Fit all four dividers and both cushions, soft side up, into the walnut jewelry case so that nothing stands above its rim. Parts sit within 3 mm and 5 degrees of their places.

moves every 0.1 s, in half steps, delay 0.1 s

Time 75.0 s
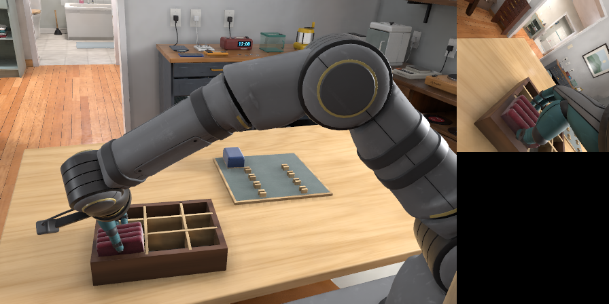C525 R460606383512599511477492597043t512511604i518566605m503567605e531524348

R510506510483500514500
R509504509487500509500
hold
hold
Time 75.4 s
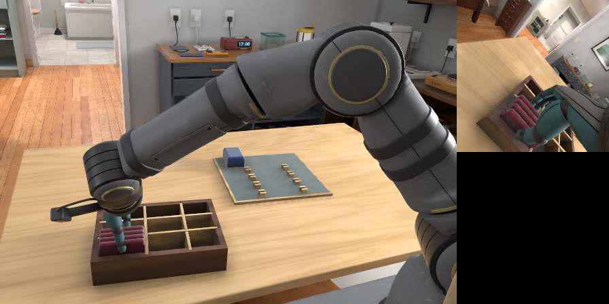C525 R461607384505600502477500597043t512511604i518566605m503567605e535521350

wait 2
R501502502
R501506502
R501508502
R501508502t501509499i500495499m500497499
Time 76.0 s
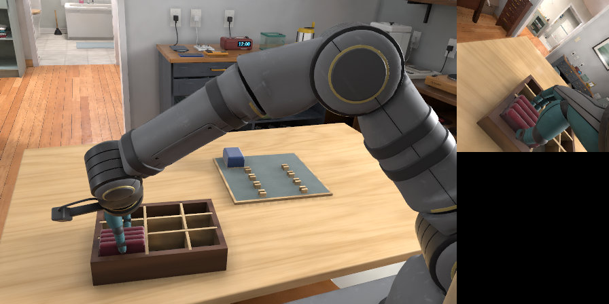C525 R461608384505600501477500597043t512511604i518566605m503567605e535521350

Rt500503500i500498500m500499500
R501500502t500499500i500501500m500501500
R501494502t500499500i500501500m500501500
R501492502t500498500i500502500m500502500
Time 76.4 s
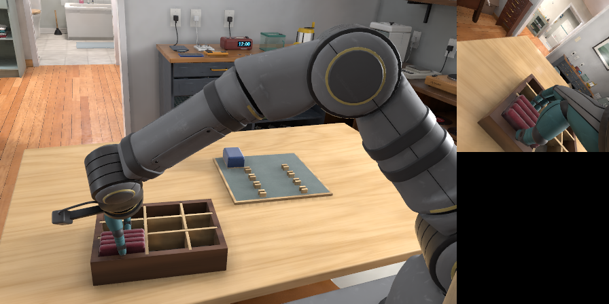C525 R461609384505600501477500597045t512510605i518567605m503567605e534522350

Rt500498500i500503500m500503500
Rt500496500i500505500m500504500
Ri500504500
Rt501498500
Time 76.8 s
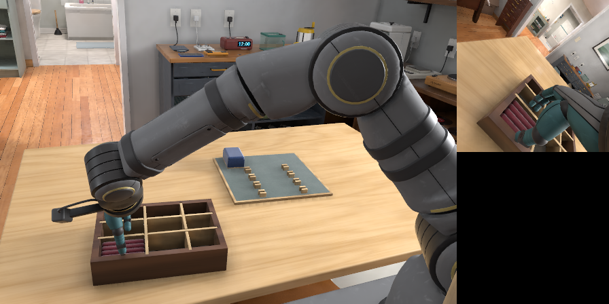C525 R461608384505600501477500597050t512507605i518570605m503570605e534521350

Rm500501500
R501498502
R506492513
R514484527
R527478552
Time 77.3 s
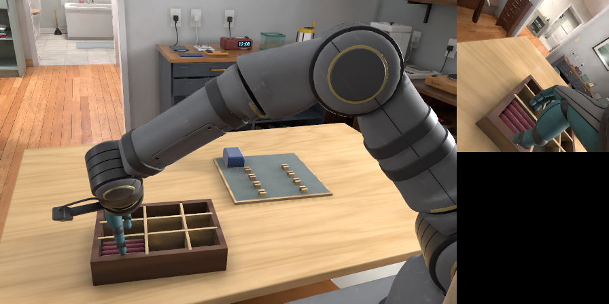C525 R461607385505600501477500597054t513506605i518573605m503572605e535521350

R536474575
R548474600500500503500
R557474616t500498500i500503500m500503500
R563476624500502503500t500492500i500508500m500509500
